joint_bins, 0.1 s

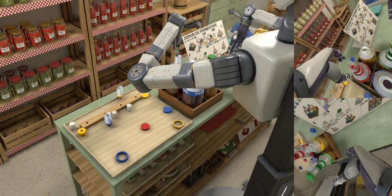R joints 72 41 -66 61 -73 98 -115, 576 -224 269, -58 75 -33, 37 -13 -92, 96, tips 15 -12 123, 21 106 124, 4 106 125, -13 107 122, -28 104 102. L joints 60 39 -47 110 54 -86 35, 570 138 314, -2 -4 -100, -94 34 0, 52, tips 15 -13 124, 24 -81 126, 7 -80 125, -10 -40 66, -22 -39 59. Torso joints 767. Base. Camera -549 753 963, 74 -30 -61, -37 -93 0

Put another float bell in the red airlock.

128 128 128 128 128 128 128 255 128 128 128 128 128 128 128 128 128 128 128 128 128 128 128 123 137 131 130 130 133 122 140 128 128 128 128 128 128 128 128 128 128 128 128 128 128 128 128 128 128 128
